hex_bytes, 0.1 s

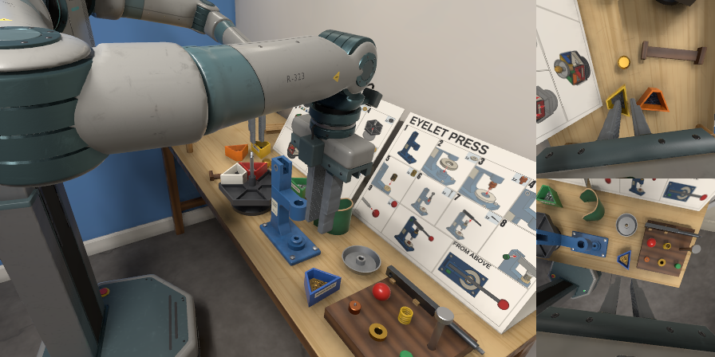R 88 361 468, -2 100 4, 53 5 -85, 23. L -34 511 1117, 0 100 1, -89 0 -45, 21. Base. Camera 574, 0 52 86, 100 -1 0

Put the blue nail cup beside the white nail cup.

8297F67DF7E17F17EBD1F800800800800800800D5A800800800
